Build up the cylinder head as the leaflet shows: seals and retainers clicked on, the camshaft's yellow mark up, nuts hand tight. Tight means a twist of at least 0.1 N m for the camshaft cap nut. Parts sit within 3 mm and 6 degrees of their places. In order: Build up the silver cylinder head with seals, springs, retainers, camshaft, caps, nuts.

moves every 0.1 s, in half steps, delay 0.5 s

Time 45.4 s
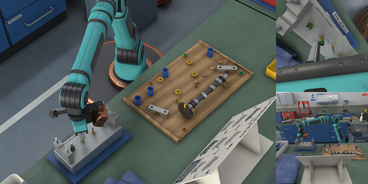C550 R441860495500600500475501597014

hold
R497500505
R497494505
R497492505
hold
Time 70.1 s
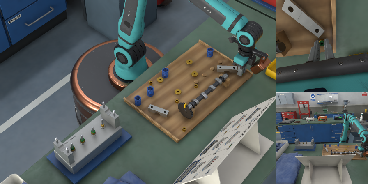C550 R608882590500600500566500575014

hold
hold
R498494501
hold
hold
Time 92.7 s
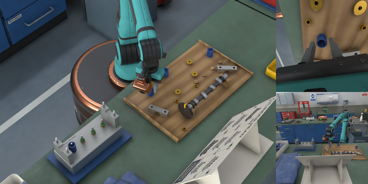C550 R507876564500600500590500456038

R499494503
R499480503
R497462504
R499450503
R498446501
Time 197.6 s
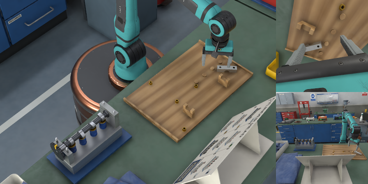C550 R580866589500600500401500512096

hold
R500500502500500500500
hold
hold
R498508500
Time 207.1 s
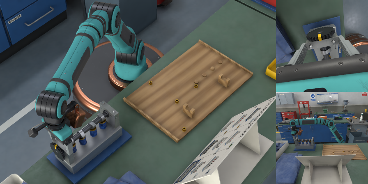C550 R425850479500600500430500572086

hold
R499494504
R501480504
R503460506
R517432514
R534412528
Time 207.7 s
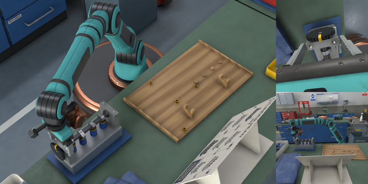C550 R425851479500600500430500572093

R566424550500498500500
R591448570500496500460
R610476583500494500460
R618492589500492500460
R617500590500490500460
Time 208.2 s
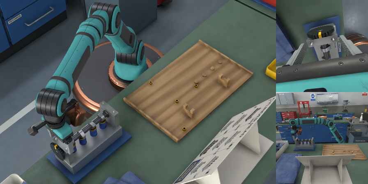C550 R425846479500600500430500572093

R619504591500488497473
R618506590500488497500
R619508589500488497500
R619508590500488500500
R618508592500488500500
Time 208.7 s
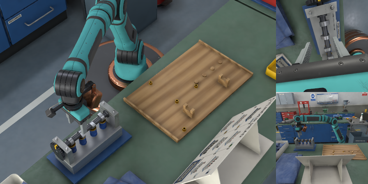C550 R442837491500600500428500570052

R619506591500488500500
R619506592502486499500
R620506590500486497500
R617506590500488497500
R617504591499488498500
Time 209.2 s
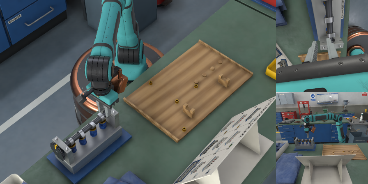C550 R465839508500600500423500564025

R617504592500488500500
R617504593500488500500
R619506592502488499500
R618506592501488497500
R618508588501488497500
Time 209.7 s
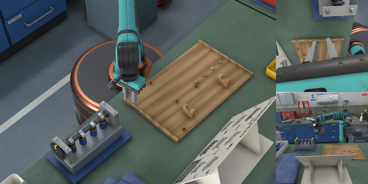C550 R489841525500600500418500557025

R620508588501486497500
R621510586502486499500
R623510586502486499500
R622512586499488498500
R617522586499488498500
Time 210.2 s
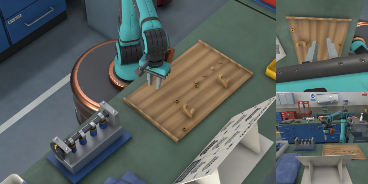C550 R512842542500600500414500550025

R609536584499490498500
R594560574501490497500
R579582562502492499500
R555600544
R535608529
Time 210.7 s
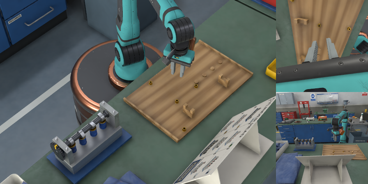C550 R536845559500600500409499542025

R519596516501498497500
R507574508
R502544506
hold
hold
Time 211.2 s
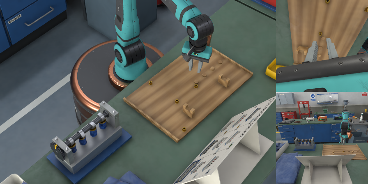C550 R554857572500600500407499537025

hold
hold
R500512500
R499526498500498500500
R499542498
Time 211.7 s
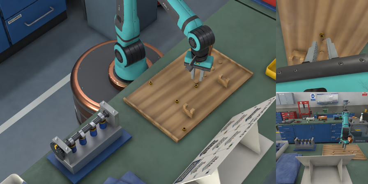C550 R556871574500600501407500536025

R500550500500496500500
R498550501
R499544503
R499528503
hold
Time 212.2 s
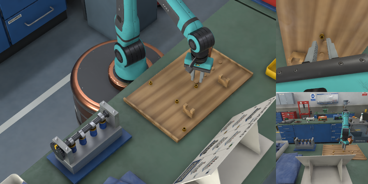C550 R556874574501600501407500536025

hold
R499498503498500501475
hold
hold
hold
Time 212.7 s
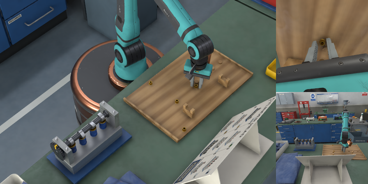C550 R556883573500600501406500534025

R498494501
R498480501
R498464501
R499450503
R497444503
R499456503
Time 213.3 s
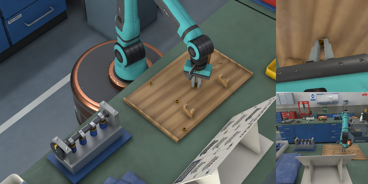C550 R556883573500600500406500534013

hold
hold
hold
R499496503
hold
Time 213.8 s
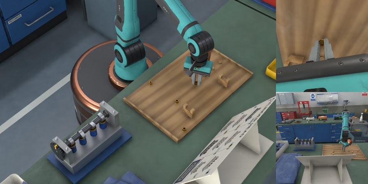C550 R556877573500600500406500534013

R496496501
R490486497
R477476489
R449468476
R418464461500502500500
R395460450
R380456443
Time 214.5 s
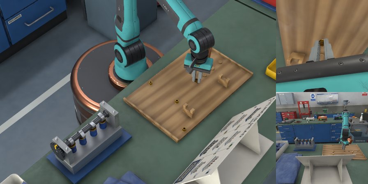C550 R556874573500600500406500534013

R374456440500504500500
R371454439
R370456437499504503500
R372454437499504503500
R372454435
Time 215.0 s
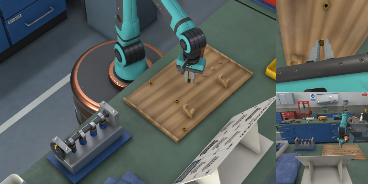C550 R546869568501600501406501535013

R372456436499504503500
R370456437
R370456438499504503500
R370454440
R372452440499504503500
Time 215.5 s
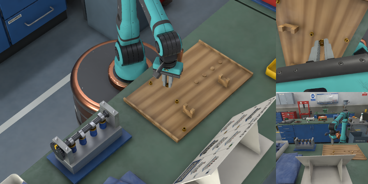C550 R521860556501600501407501537013

R373450438
R373448436498504501500
R372450435500504500500
R375452436
R389462446
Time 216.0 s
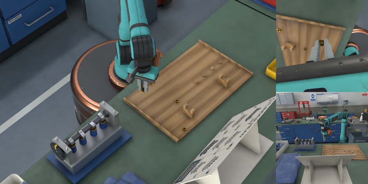C550 R497852543501600501408501539013

R409476457499502503500
R440492474
R468504488
R486510498
R494512501
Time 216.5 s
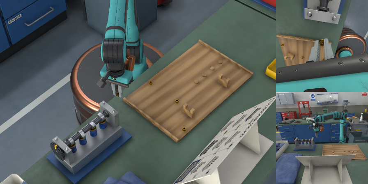C550 R472843530501600501409501541013

R496512502
R499510503
hold
hold
hold
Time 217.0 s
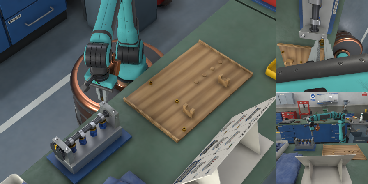C550 R461841524500600500409500541013

R499498503
hold
hold
R497502503
R497506503
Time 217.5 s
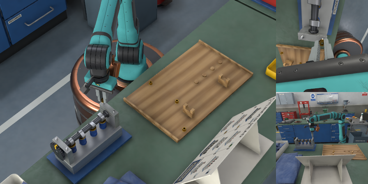C550 R461843524500600500409500541013

R497510503
R500512504
R500514504
R500514504500504500500
R499510503500528500500
R499506503500560500500
R499504503500596500500
R498504504500624500500
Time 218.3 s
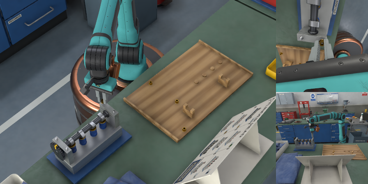C550 R460845524500600500409500541013

R498504504499642498500
R499504504499650499500
R498504503498652499500
R499504504500654500500
R497504506500654500500
